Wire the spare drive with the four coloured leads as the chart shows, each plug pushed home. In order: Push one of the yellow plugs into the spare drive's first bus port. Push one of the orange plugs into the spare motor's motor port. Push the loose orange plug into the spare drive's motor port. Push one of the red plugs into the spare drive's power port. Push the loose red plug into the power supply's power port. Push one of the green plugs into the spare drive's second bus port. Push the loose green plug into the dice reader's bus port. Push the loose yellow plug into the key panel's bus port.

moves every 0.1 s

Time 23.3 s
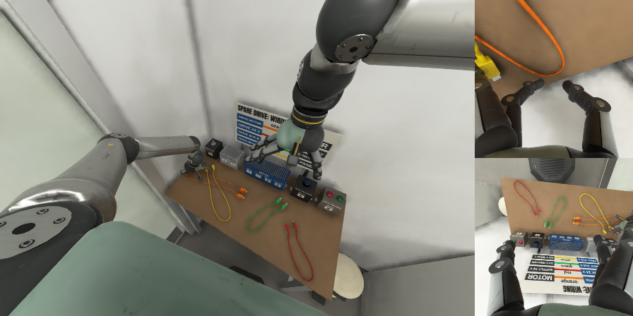C548 R534580314500600500406500535126t500424645i523603629m500574647r477603629e598503276 L431692392462588529418482446028t500524645i523396628m500478647r477397629e415582330

L507500502
L507499503i500501501
L504499501
hold
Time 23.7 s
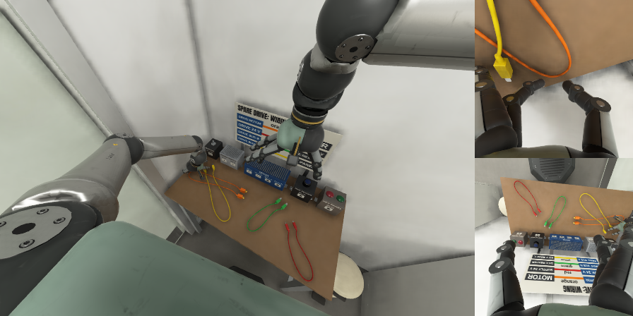C549 R534581314500600500406500535126t500424645i523603629m500574647r477603629e598503276 L434692393462588529418482446028t500524645i523400632m500478647r477397629e418582331

Li500498498
hold
L501497499
L500491498i500498498
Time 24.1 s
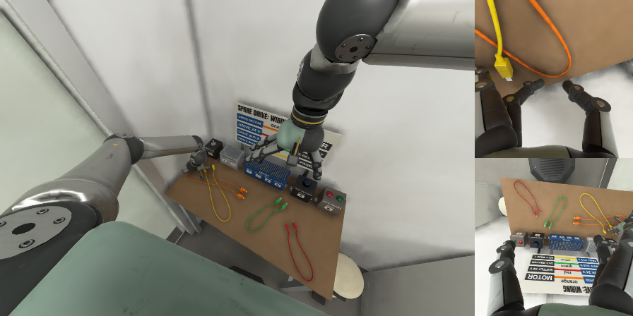C549 R534580314500600500406500535126t500424645i523603629m500574647r477603629e598503276 L434692393462588529418482446028t500524645i523400631m500478647r477397629e418582331

L499485498500500501500i500497497
L498483498498500505500
L499484498496500510500e524497510
L500484498493499515500
